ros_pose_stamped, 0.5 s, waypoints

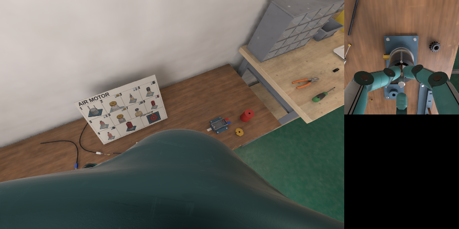R 78 342 113, 0 0 -100, -100 -4 0, 29, tips 0 -10 153, 9 5 153, -40 23 152. Base. Camera 91 9 868, 44 6 -90, 14 -99 0
pose: {position: {x: 0.0783, y: 0.3422, z: 0.1135}, orientation: {x: 0.723, y: -0.691, z: 0.000, w: 0.002}}
gripper: {position: 0.0286}
thumb: {thumb_x: 0.0000, thumb_y: -0.0103, thumb_z: 0.1526}
index: {index_x: 0.0094, index_y: 0.0054, index_z: 0.1531}
middle: {middle_x: -0.0404, middle_y: 0.0233, middle_z: 0.1523}
base: {forward: 0.0000, left: 0.0000, turn_left: 0.000}

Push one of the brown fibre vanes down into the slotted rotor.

pose: {position: {x: 0.0784, y: 0.3423, z: 0.1088}, orientation: {x: 0.741, y: -0.671, z: 0.000, w: 0.002}}
gripper: {position: 0.0284}
thumb: {thumb_x: 0.0000, thumb_y: -0.0100, thumb_z: 0.1525}
index: {index_x: 0.0088, index_y: 0.0052, index_z: 0.1529}
middle: {middle_x: -0.0404, middle_y: 0.0236, middle_z: 0.1527}
base: {forward: 0.0005, left: 0.0000, turn_left: 0.001}
